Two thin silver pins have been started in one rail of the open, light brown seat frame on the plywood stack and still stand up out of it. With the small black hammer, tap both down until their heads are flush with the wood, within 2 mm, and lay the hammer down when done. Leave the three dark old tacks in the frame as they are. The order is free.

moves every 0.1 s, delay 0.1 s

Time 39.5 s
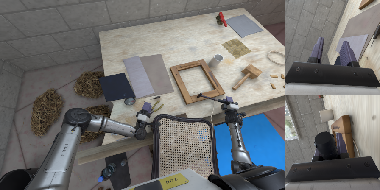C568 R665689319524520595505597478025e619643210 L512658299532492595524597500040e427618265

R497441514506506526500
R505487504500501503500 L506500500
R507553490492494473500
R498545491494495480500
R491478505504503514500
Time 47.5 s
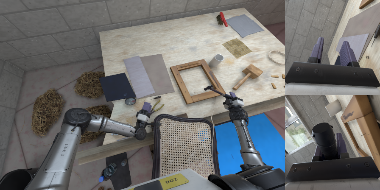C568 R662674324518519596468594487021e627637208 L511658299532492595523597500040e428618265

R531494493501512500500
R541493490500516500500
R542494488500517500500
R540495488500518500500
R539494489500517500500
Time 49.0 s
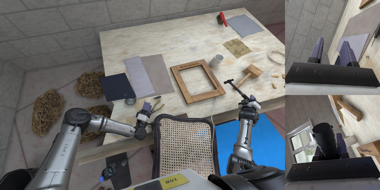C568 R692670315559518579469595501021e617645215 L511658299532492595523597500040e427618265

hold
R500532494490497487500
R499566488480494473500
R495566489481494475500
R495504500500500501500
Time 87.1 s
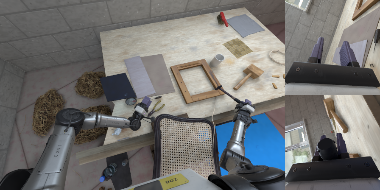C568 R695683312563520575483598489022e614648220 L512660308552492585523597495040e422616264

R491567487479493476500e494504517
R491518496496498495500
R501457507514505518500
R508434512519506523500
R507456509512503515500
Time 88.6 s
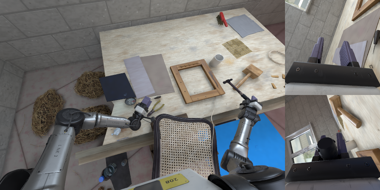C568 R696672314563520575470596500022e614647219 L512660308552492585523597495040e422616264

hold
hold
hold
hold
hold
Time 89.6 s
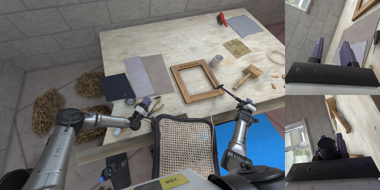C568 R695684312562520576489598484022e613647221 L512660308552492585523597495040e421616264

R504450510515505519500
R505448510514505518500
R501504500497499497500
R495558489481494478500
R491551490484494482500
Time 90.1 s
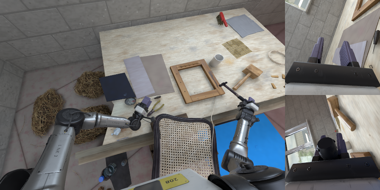C568 R696679313562519576481598491022e614647220 L513660308552492585523597495040e421616264

R496492501504501506500
R504444509515505520500
R506450507513504516500
R502506498496499495500
R496559490481494478500
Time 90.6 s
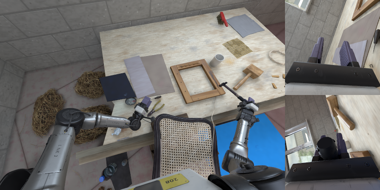C568 R695675313562519576476597495022e615647219 L512660308552492585523597495040e421616264

R491556491483494481500e496502517
R496497502503501504500e502499497
R504447510515506520500
R506451509513504516500
R501505499497498496500
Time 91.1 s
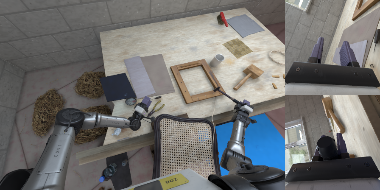C568 R695682312562520576481598490022e614647220 L512660308552492585523597495040e422616264

R494558490482494478500
R491555490483495480500
R496497501502501503500
R504447509514505519500
R506446509514504518500
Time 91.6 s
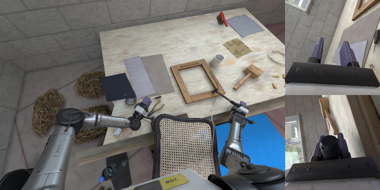C568 R694689311562519576491598483022e614648223 L512660308552492585523597495040e422616264

R503499500499499498500
R497553490483494479500
R492559489482494479500
R495503499500500501500
R502452508513505518500
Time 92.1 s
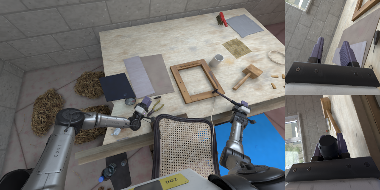C568 R694691311562519577495598480025e614647224 L512660308552492585523597495040e422616264

R507434511518506523500
R505456508512504515500
R502485504504501505500
R498500501
hold
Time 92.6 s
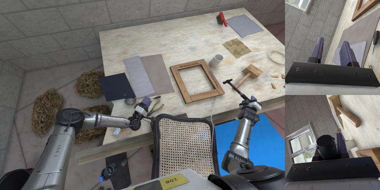C568 R695672314562520576470595499021e614647219 L513660308552492585523597495040e421616264

hold
hold
hold
hold
hold
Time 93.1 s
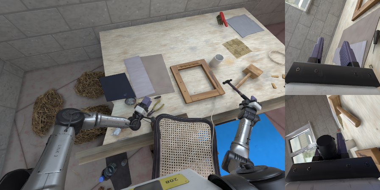C568 R695672314562520576471596499021e615647219 L512660308552492585523597495040e421616264

R495538490489498487500
R491576480477496473500
R489558484483498481500
R496486501507504508500
R505439511518507522500
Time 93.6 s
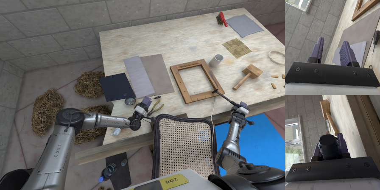C568 R693691309564519574492598481024e609650223 L512660308552492585523597495040e421616264

R505468506508503510500
R500530496488496487500
R492568489478493476500
R492524496493497493500
R499463506513504516500
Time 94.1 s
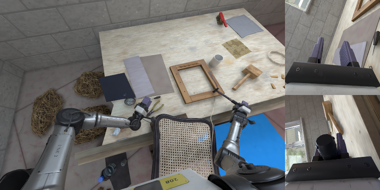C568 R693690310565519573494598480024e608650224 L513660308552492585523597495040e421616264

R506439510518506521500
R504488502503501503500
R496549493483494482500
R489559491481494480500
R493498501502500502500
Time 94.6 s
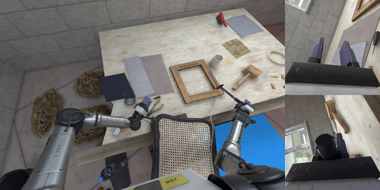C568 R693686310565520573487598484021e608650222 L513660308552492585523597495040e421616264

R503445510517505520500
R506453508512504514500
R502513498493498493500
R493566488478494476500e492504516
R490537493489496488500e496502508
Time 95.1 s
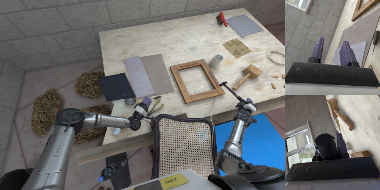C568 R693680311565520573481598491021e608650220 L513660308552492585523597495040e421616264

R498472504511503513500
R506438510518506522500
R506480502504502505500
R499544491484495483500
R491563488480493478500
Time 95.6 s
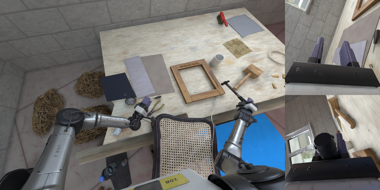C568 R693677312565519573476597495021e608650220 L512660308552492585523597495040e421616264

R494504498500499499500
R504447509516506520500
R510434512518506522500
R508462508510503512500
R502491502503500504500
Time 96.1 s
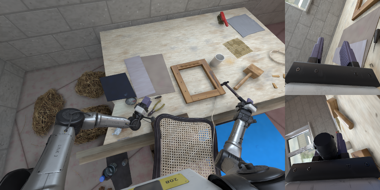C568 R693674312565519573472596500022e609650219 L512660308552492585523597495040e422616264

hold
hold
hold
hold
R502498502
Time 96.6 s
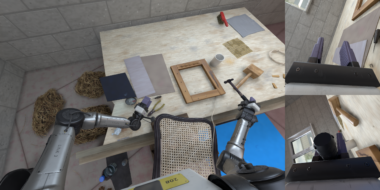C568 R693673312565520574469595501021e610649218 L512660308552492585523597495040e422616264

R501499502
hold
hold
hold
hold
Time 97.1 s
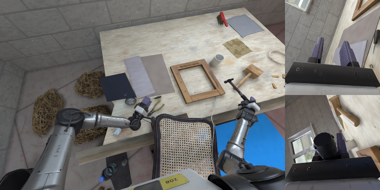C568 R693672312565520574469595501021e610649219 L512660308552492585523597495040e422616264

hold
hold
hold
hold
hold
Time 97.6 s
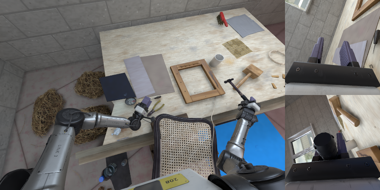C568 R693672312565520574469595501021e610649219 L512660308552492585523597495040e422616264

R494537493489495487500
R487576485477489474500
R487557487485491483500
R498482501508500510500
R507439510517505523500
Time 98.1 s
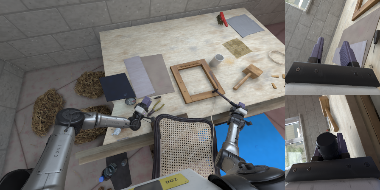C568 R690690309561519577489598485022e609650221 L512660308552492585523597495040e422616264

R504477505505501507500
R496544493485495482500
R489559489482494479500e490506515
R493499500501500503500
R505444509516506523500
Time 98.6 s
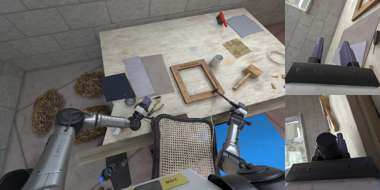C568 R689691309561519577490598484023e609650220 L512660308552492585523597495040e422616264

R508462506509504512500
R501527496490497487500
R490567489479493475500
R490519496495498495500
R501455507514505520500
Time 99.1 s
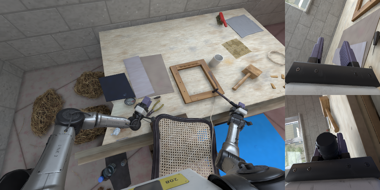C568 R689692308561519577492598482025e609650220 L512660308552492585523597495040e421616264

R511434511519506525500
R511457508512503515500
hold
hold
hold
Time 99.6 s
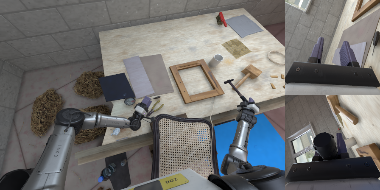C568 R692673311561520577466594502021e612648214 L513660308552492585523597495040e421616264

R499500500
hold
hold
R501499500
hold
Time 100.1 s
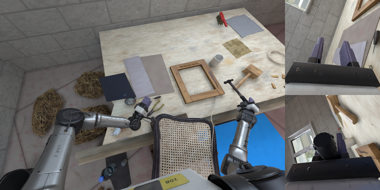C568 R692673311561520577467594502021e612648215 L513660308552492585523597495040e421616264

hold
hold
hold
hold
hold
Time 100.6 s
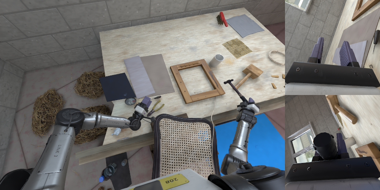C568 R692673311561520577467594502021e613648215 L512660308552492585523597495040e421616264

hold
hold
R495498499501499501500
R490503496499497499500
R488536491489494486500
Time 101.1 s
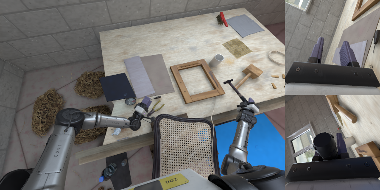C568 R690673311560520577467594501021e612648214 L512660308552492585523597495040e421616264

R489573485479492472500
R491553490
R498483504506502508500
R506438511515505523500
R505473504505502509500
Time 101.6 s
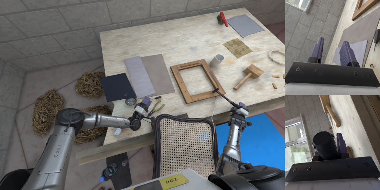C568 R687684308559519578479597491022e609650215 L512660308552492585523597495040e422616264

R498540494487496483500
R490563491482494477500e488508520
R492505501500499500500
R504446509515505522500
R508458506510504514500
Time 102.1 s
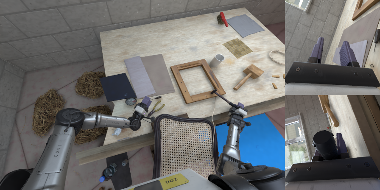C568 R686687308559520579482598489021e610650215 L512660309552492585523597495040e422616264

R502521496491497489500
R491566489480493475500
R490520498495498494500
R499454509514505520500
R508431512518507526500
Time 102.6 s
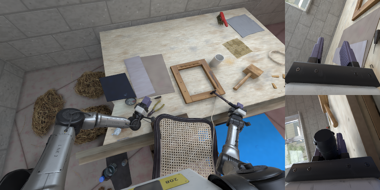C568 R686688308559520579484598487022e609650216 L512660308552492585523597495040e422616264

R510457507511504515500
R504487503
hold
hold
R499500500
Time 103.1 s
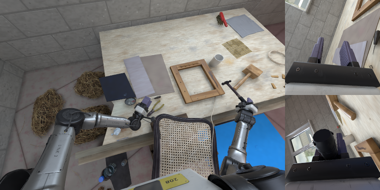C568 R687673311559520578466594501021e611648212 L512660308552492585523597495040e422616264

hold
hold
hold
hold
hold
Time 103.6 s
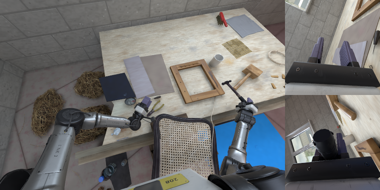C568 R688673311559520578467594501021e611648212 L512660308552492585523597495040e421616264

R498533496490497488500
R498566493480494474500
R496569493480495474500
R498507502499501499500
R504448510514506521500
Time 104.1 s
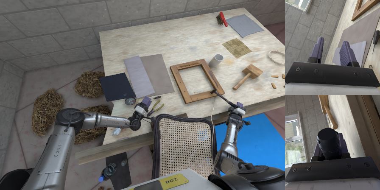C568 R687693309560519578492598482025e608651219 L512660308552492585523597495040e422616264

R505453506
R500514497494498493500
R492566490480493475500
R491531497491497489500
R498464508512504516500
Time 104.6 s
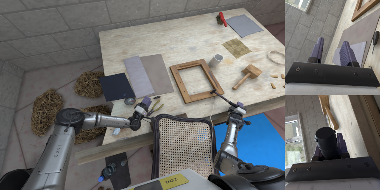C568 R687693309560519577494598480026e607651219 L513660308552492585523597495040e421616264

R508431511520507527500
R510450508514504518500e509495490
R505482503505501507500
R498499501
hold
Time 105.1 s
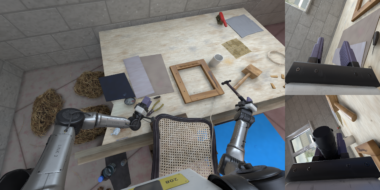C568 R688673312560520577467594501021e610649215 L513660308552492585523597495040e421616264

hold
hold
hold
hold
hold
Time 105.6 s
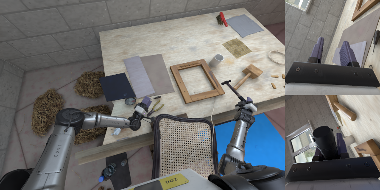C568 R688673312560520577467594501021e610649215 L512660308552492585523597495040e421616264

hold
R486497504500497499500
R473493507500493498500
R460491509499490497500
R453491510499489497500
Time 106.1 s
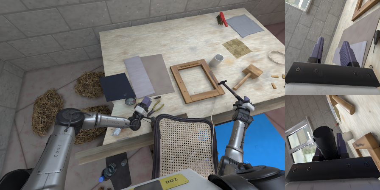C568 R681671314556519581470595498021e609650212 L512660308552492585523597495040e421616264

R449490512499488497500
R447489513498487496500
R446488514498486496500
R446488514498486496500
R446488514499486496500
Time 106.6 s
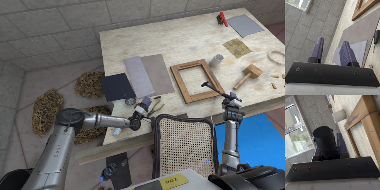C568 R654666320538519591479597488021e606650204 L512660308552492585523597495040e422616264

R446489513499486496500
R446489513498486497500
R446489513498487497500
R446489513498487496500e504498503
R446488513498486496500e506498506
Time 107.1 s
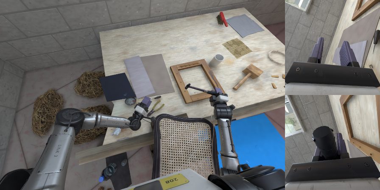C568 R626661326517520596492598481021e608649201 L512660308552492585523597495040e421616264

R446488513498486496500
R446489513498486497500
R446489513498486497500
R446489513498486497500
R447489513498487496500
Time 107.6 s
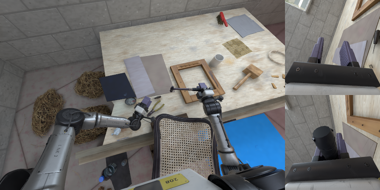C568 R597655333495524597506597476021e611648207 L512660308552492585523597495040e422616264

R446487513497487496500
R446488512497486496500e507498530
R446488512497486497500 L501499501
R447489511497486497500 L504492501499496500500
R448489511497487497500 L508484501497492500500
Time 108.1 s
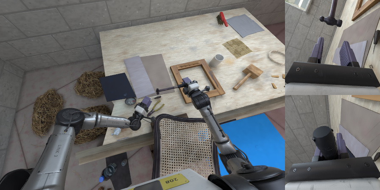C568 R569649339475529592520595475021e614647221 L513660308552492585523597495040e422616264

R451490510498487497500 L512478501497490499500
R454491510498488497500e495497536 L512476501497489499500e512499505
R460492508498490497500e493497531 L510479501497490499500
R468493507498492498500e493497526 L508483503497492499500
R481496504498495500500 L507490512498495499500
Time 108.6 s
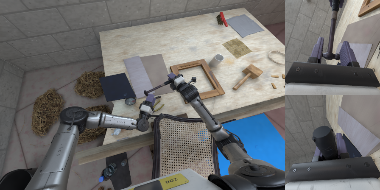C568 R546645343459534585533592478021e612646239 L518649309536497593525597494040e426616266

L509495522
L511498528
L511498528
L509499523
L506500518
